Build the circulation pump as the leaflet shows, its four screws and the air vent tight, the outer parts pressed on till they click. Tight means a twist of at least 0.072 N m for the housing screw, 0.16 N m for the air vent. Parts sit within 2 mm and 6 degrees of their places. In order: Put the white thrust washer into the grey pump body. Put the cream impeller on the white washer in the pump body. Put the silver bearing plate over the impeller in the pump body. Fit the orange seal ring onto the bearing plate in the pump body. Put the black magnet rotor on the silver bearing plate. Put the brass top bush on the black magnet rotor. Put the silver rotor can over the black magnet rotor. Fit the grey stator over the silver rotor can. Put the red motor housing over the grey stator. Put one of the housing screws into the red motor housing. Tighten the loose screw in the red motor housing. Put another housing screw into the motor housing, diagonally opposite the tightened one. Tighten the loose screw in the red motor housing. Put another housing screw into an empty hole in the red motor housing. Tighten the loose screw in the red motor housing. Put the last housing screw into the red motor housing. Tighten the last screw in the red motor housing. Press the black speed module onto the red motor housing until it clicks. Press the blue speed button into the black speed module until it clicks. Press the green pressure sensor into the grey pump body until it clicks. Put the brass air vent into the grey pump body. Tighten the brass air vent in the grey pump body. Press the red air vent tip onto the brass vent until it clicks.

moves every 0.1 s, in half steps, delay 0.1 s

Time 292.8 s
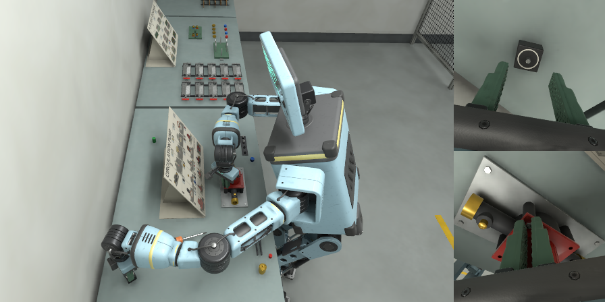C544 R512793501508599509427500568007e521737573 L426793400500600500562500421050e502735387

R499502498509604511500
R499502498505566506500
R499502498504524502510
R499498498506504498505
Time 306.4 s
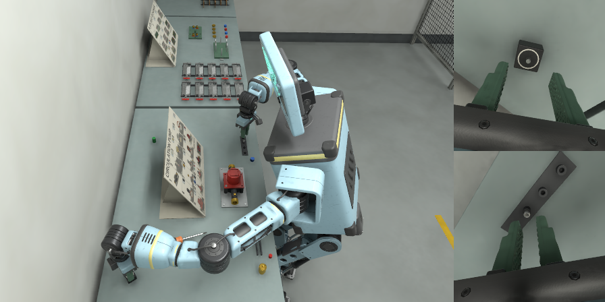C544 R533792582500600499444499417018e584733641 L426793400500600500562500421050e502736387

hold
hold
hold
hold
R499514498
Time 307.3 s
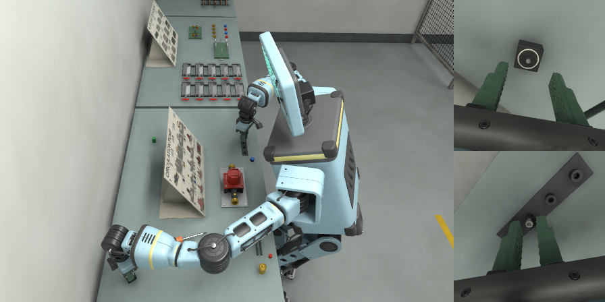C544 R533801583500600500452500412018e584736641 L426793400500600500562500421050e502736387

R500506500
R500502500
hold
R500500500500500500493
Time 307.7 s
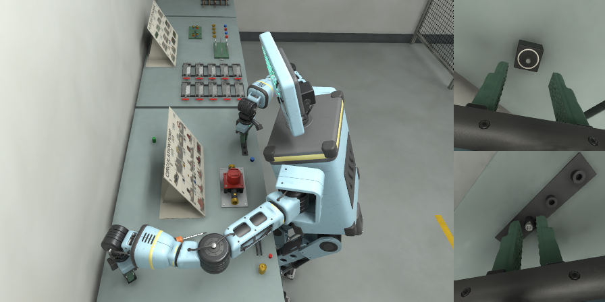C544 R533802583500600500452500412018e584737641 L426793400500600500562500421050e502736387

hold
hold
R500500500500500500496
hold
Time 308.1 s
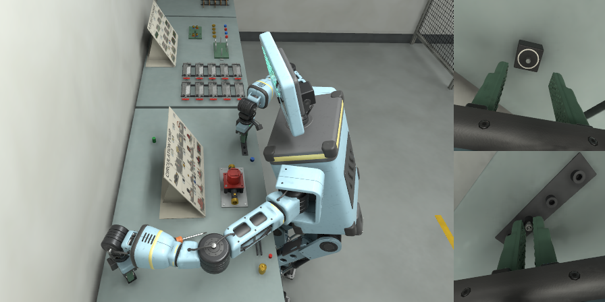C544 R533802583500600500452500412008e584737641 L426793400500600500562500421050e502736387

R500500500500500500497
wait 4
R502466499
R500432494
R498420473
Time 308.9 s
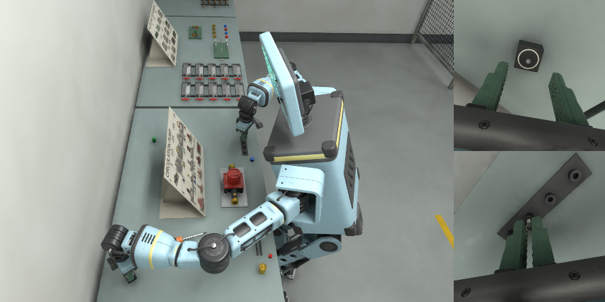C544 R533797583500600500452500412008e584736641 L425793400500600500562500421050e502736387

R497424450
R495434430e428470478
R496444416
R495452412
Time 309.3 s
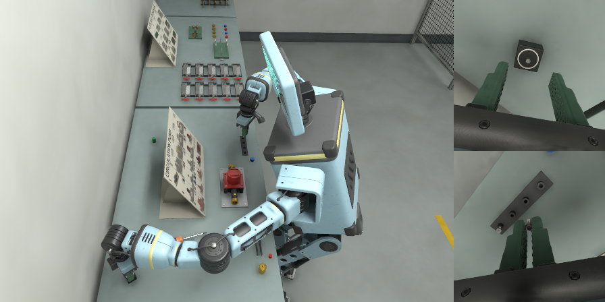C544 R532781571500600500452500412008e574730639 L425792400500600500562500421050e502735387

R495458409
R494462407
R494468405e409470431
R495474402e414468421
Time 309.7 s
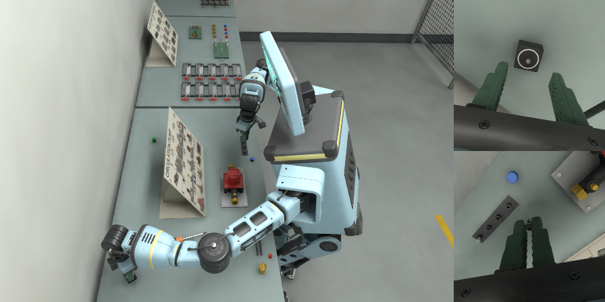C544 R531772551500600500452500412008e553725627 L426793400500600500562500421050e502735387

R496478400
R495484399
R493492400
R493498400
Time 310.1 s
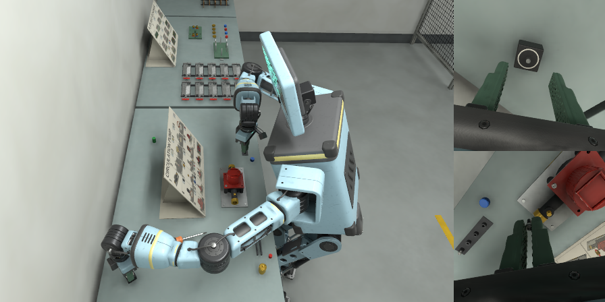C544 R531768531500600501452501412008e535720608 L426793400500600500562500421050e502735387

R493506400
R496520403e462496406
R495536415e471508417
R497558447
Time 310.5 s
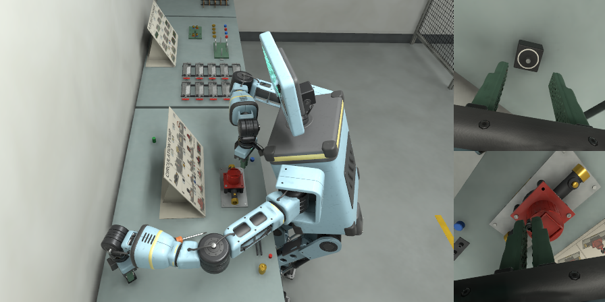C544 R530771507500600501452501412008e524718586 L426793400500600500562500421050e502735387

R499576480
R499572496
R500554500
R500530500
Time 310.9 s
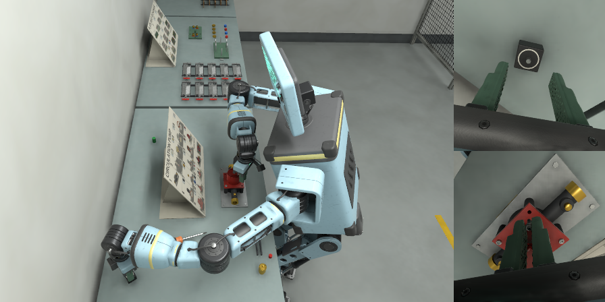C544 R529785502500600500452500412008e521726579 L425793400500600500562500421050e502736387

hold
hold
hold
R500506500498500501500
R500512500497500503500
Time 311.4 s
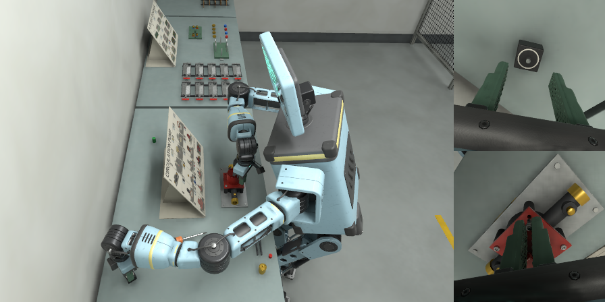C544 R529788502500600500452500412008e521728579 L426793400500600500562500421050e502736387

R500512500
R500508500
R500508500
R500508500
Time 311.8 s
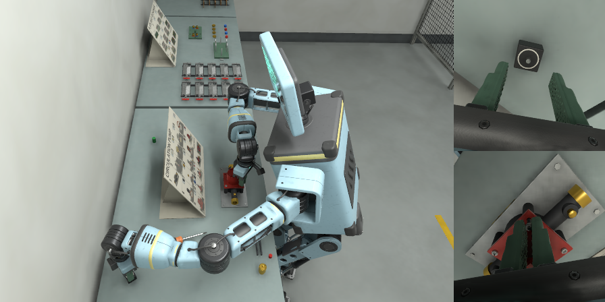C544 R529790502499600498452498412008e521730580 L426793400500600500562500421050e502736387

hold
hold
R500500500
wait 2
R500504500
R498508501
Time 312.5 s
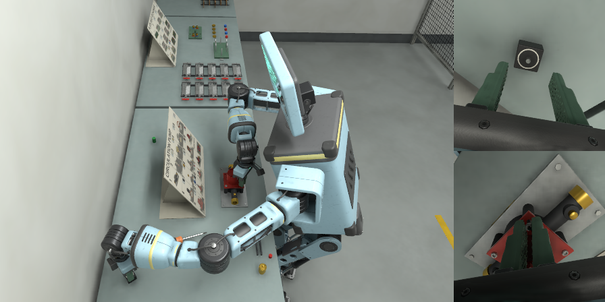C544 R529791502499600499452498412008e521730580 L426793400500600500562500421050e502736387

R498512501
R500512500
hold
hold
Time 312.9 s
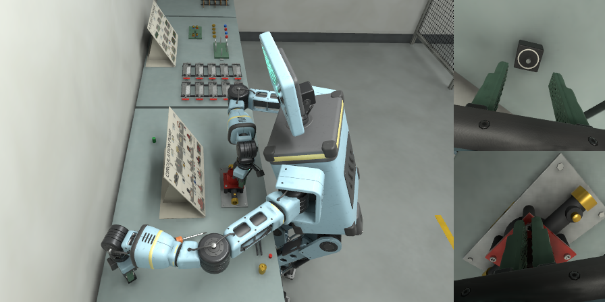C544 R529793502499600499452498412008e522732580 L426793400500600500562500421050e502736387

hold
R500502500512500511500
R500500500520508520500
R500500500513546518500
R500500500498586513500
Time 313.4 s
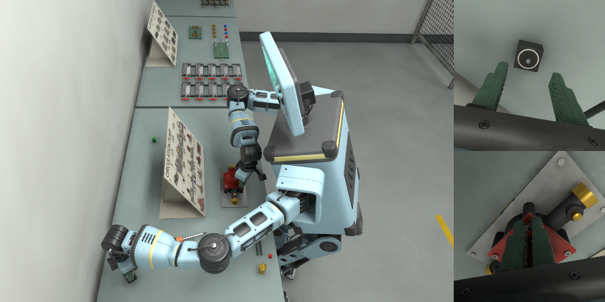C544 R529793502490599508446501416008e520729574 L426793400500600500562500421050e502736387

R500500500489604509500
R499500498488608510500
R499500498488610510500
R499500498488608510500
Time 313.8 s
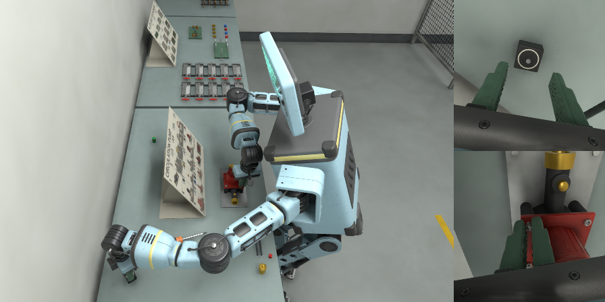C544 R529793502490599510403492479008e520731573 L426793400500600500562500421050e502736387

R499500498486608512500
R499500498488608513500e501512502
R499500498489608512500
R499500498488608510500
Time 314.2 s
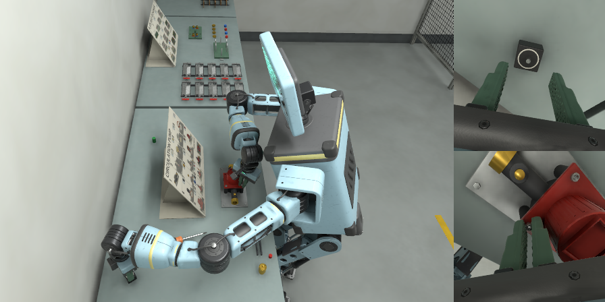C544 R529793502490599509420486558008e521735573 L426792400500600500562500421050e502736387

R499500498488608510500
R499500498489608512500
R499500498489610512500
R497500500488610510500
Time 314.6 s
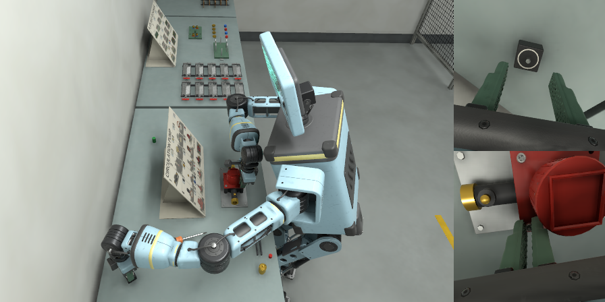C544 R529793502490599509490490599008e521740573 L426793400500600500562500421050e502736387

R498500501488608510500
R498500501489608512500
R498500501489608512500
R498500501489600509500
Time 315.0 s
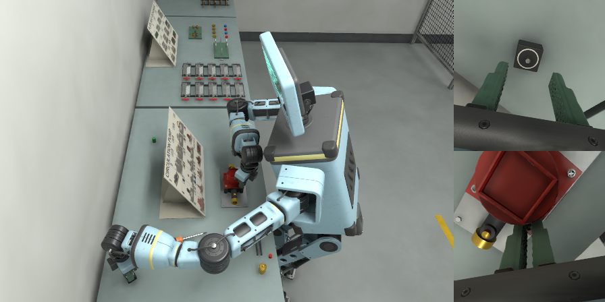C544 R529793502489599509567500574008e522746573 L426793399500600500562500421050e502736387

R498502501494562505500
R498500501498522504505
R498494501502504506500e493480495
R500490500505492503500e488456492
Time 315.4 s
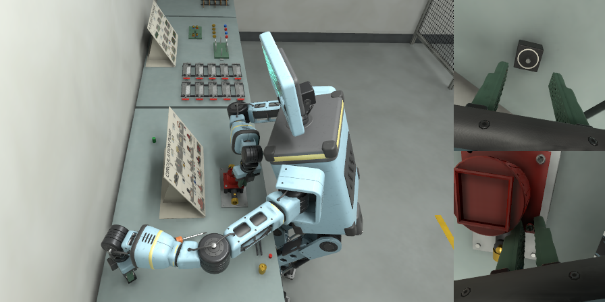C544 R529793502489599509590506543013e523750573 L426793400500600500562500421050e502736387

R503492497509452498500e485422492
R505496496513410491500e488426495
R503498497515392487500
R502500499514388485500
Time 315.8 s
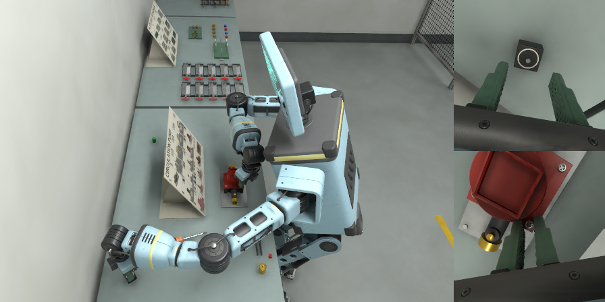C544 R530792502486598512569501572013e520737571 L426792400500600500562500421050e502735387

R500500500514388485500
R500500500515390487500
R500498500515388487500
R500500500514388485500e500476497
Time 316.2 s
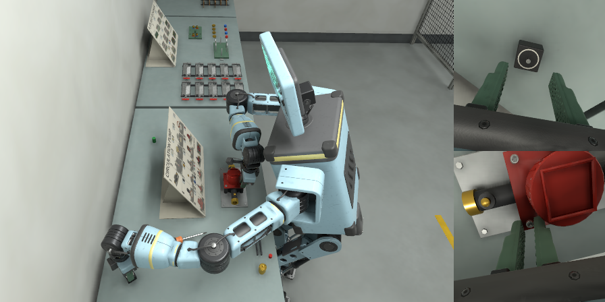C544 R530792502487598512481486597013e520732571 L426793400500600500562500421050e502736387

R500500500514388485500
R500500500514388488500
R500500500514390488500
R500500500515390487500
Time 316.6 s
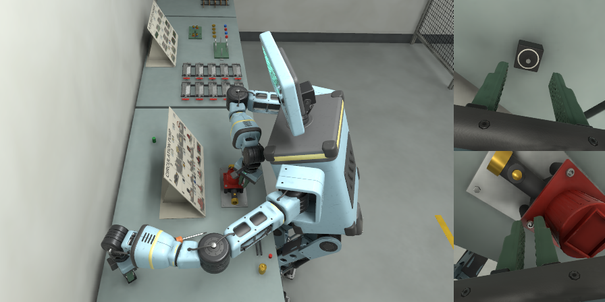C544 R530792502486598511413483547013e520728571 L426793400500600500562500421050e502735387

R500500500515388487500
R500500500515388487500
R500500500515390487500
R500500500514388485500
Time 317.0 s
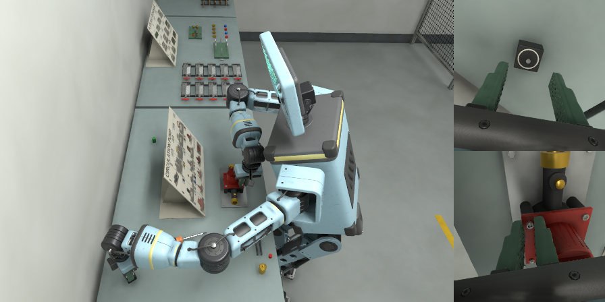C544 R530792502486598511407491464013e520725570 L426793400500600500562500421050e502735387

R500498500514388485500
R498498501515390487500
R498500501515388487500e500482497
R497502503514396488500
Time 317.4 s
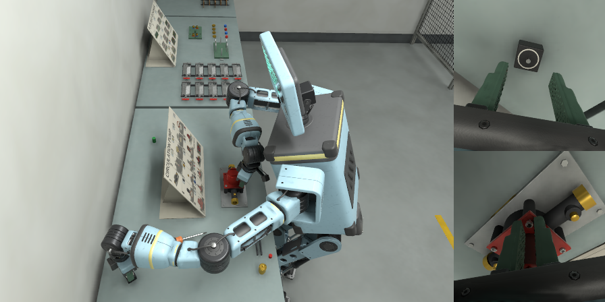C544 R530791502487598511466506406013e520722570 L426793400500600500562500421050e502735387

R498500501509436492500
R498498501503478497500
hold
hold
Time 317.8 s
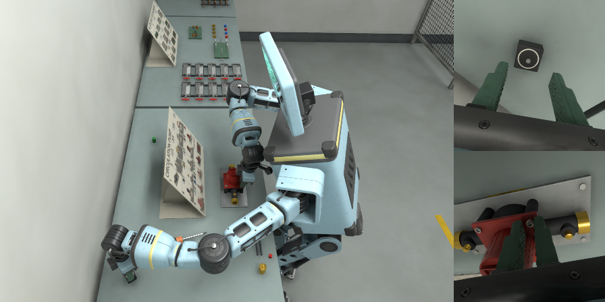C544 R529791502487599511505512401013e520720570 L426793400500600500562500421050e502736387

R500506500497500497500
R500512500496500495487
R500510500
R500504500499500498500
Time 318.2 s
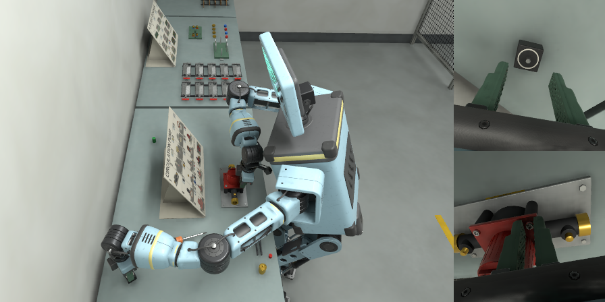C544 R529793502489599509506510401008e520722571 L426793400500600500562500421050e502736387

R500502500
R500502500500508500500
R500502500495546504500
R500502500491588508500
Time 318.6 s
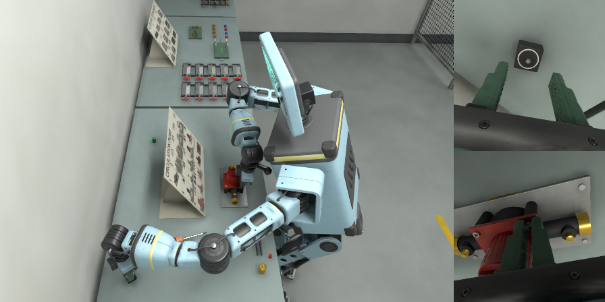C544 R529793502489599509499509400007e520722571 L426793400500600500562500421050e502736387

R500502500488606510500
R500502500488610510500
R500502500488612510500
R500502500488610510500
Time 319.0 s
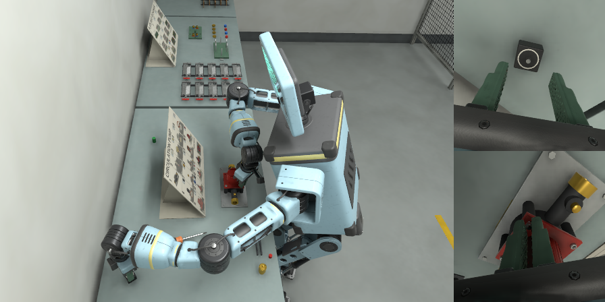C544 R529793502490599509428499431008e520725572 L426793400500600500562500421050e502736387

R500502500488610510500e501508502
R499502498488610510500
R499502498489608512500
R499502498488608513500
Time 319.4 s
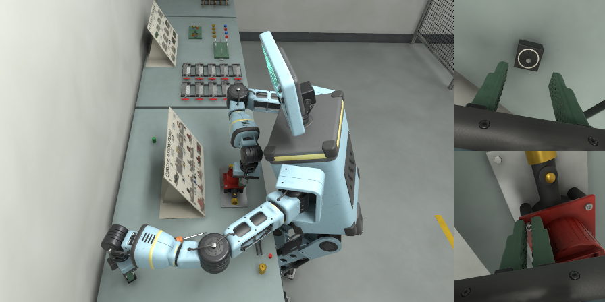C544 R529793502491599509401490508007e520727572 L426792400500600500562500421050e502735387

R499502498488608513500
R499502498489610512500
R499502498489610512500
R499502498488608510500
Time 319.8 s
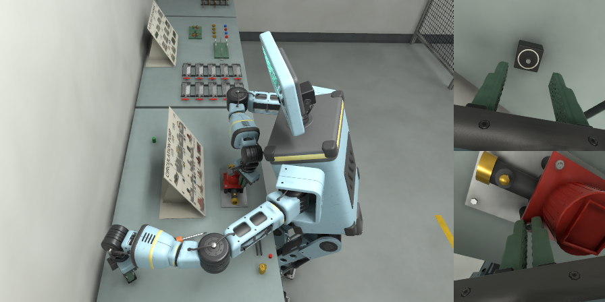C544 R529793502490599509441486579007e520731573 L426793400500600500562500421050e502735387

R499502498488608510500
R498502501489608512500
R498502501489610512500e501514502
R498502501488610510500
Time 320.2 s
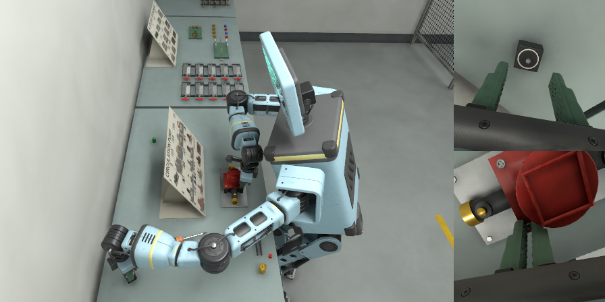C544 R529793502489599509519493598007e521735573 L426793400500600500562500421050e502735387

R498500501488610510500
R498500501489600509500
R498500501495562507500
R498500501498522504510
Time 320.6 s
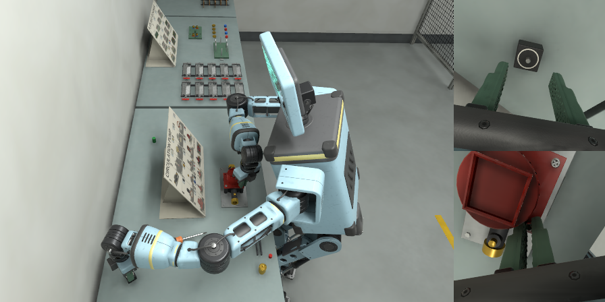C544 R529793502490599509582503558008e521740574 L426793400500600500562500421050e502735387

R498494501501504504505
R500490500504492505500
R503492497510452499500
R505498496513412491500
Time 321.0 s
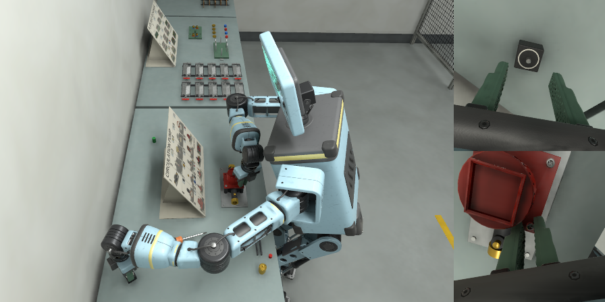C544 R529792502487599511580504560013e521739573 L425793400500600500562500421050e502735387

R503500497514396488500
R500500500514392488500
R500500500515392487500
R502500499515392487500
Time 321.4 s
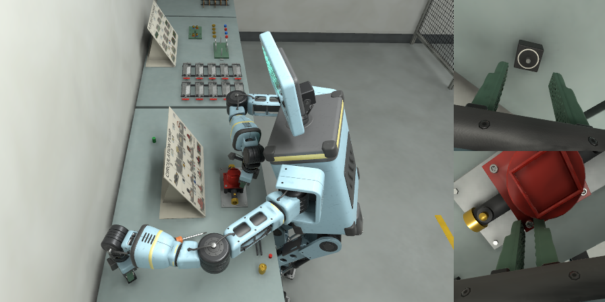C544 R530792502487598511514491599013e520734571 L426793400500600500562500421050e502735387

R499498498515390487500
R500498500514390485500e499474498
R500500500514392485500
R500500500514392488500
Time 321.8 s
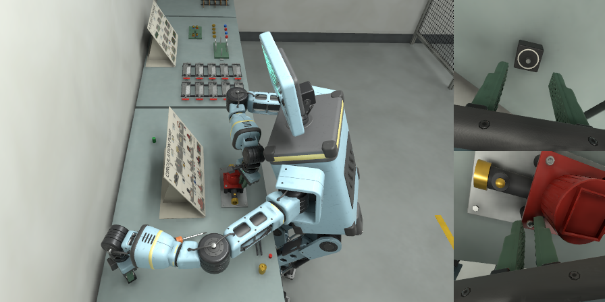C544 R530792502487599511436483575013e520730571 L426793400500600500562500421050e502736387

R500500500514392488500
R500500500515392487500
R500500500515392487500
R500500500514392485500
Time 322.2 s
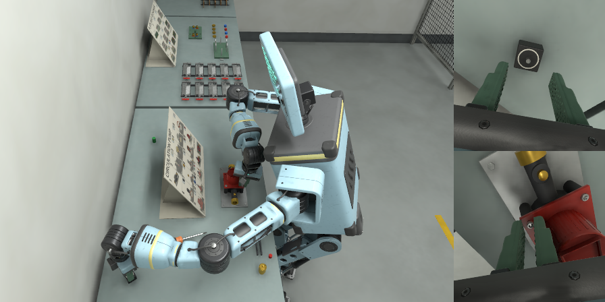C544 R530792501487598512401486501013e520726570 L426793400500600500562500421050e502736387

R500500500514392485500
R498500501514392488500e502482499
R500500500514392488500
R500500500515392487500
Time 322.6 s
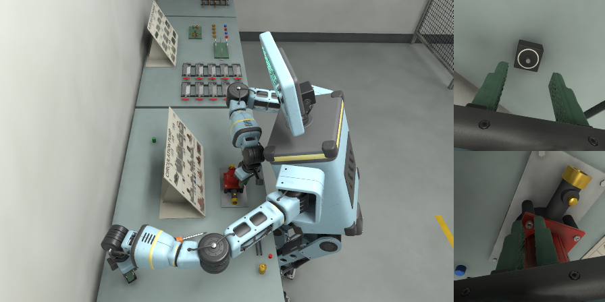C544 R530792502486598511432499427013e520723570 L425792400500600500562500421050e502735387

R498500501515392487500
R497500503512398487500
R497500503509438492500
R498500501503480497500
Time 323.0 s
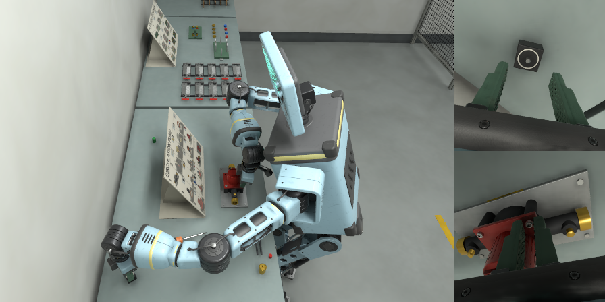C544 R529792502487599511501511401013e520721570 L426793400500600500562500421050e502735387

hold
R500500500500500500500
R500500500500500500500
R500504500497500497500
R500510500495500494487
